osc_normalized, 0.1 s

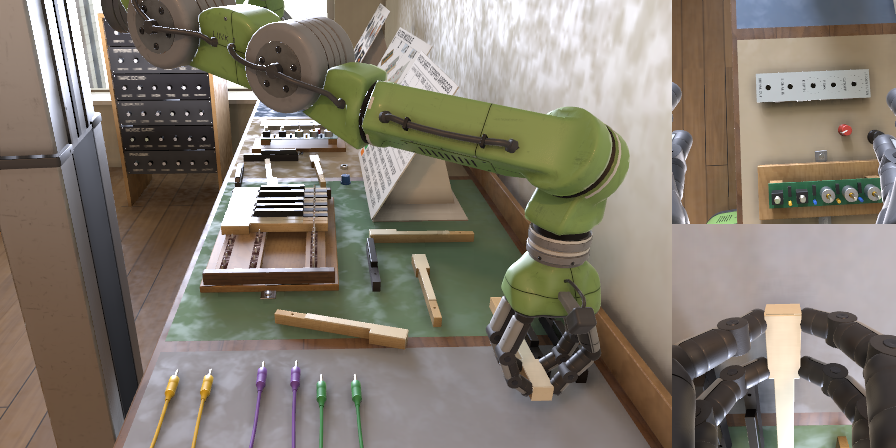R 530 -540 59, 0 0 -100, -100 10 0, 15, tips 19 -16 145, 18 16 146, -18 15 145, -18 -16 145. L 282 655 262, 9 52 -85, 99 -17 0, 126, tips 18 74 147, 18 -74 147, -18 -74 147, -18 74 147. Base. Camera 243 -1036 486, 12 90 -42, 99 -13 0

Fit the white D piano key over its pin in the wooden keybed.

[0.000, 0.000, 0.000, 0.000, 0.000, 0.000, 0.99, 0.000, 0.000, 0.000, 0.000, 0.000, 0.000, 0.000, 0.000, 0.000, 0.000, 0.000, 0.000, 0.000, 0.000, 0.000, 0.000, 0.000, 0.000, -1.00, 0.000, 0.000, 0.000, 0.000, 0.000, 0.000, 0.000, 0.000, 0.000, 0.000, 0.000, 0.000, 0.000, 0.000, 0.000]
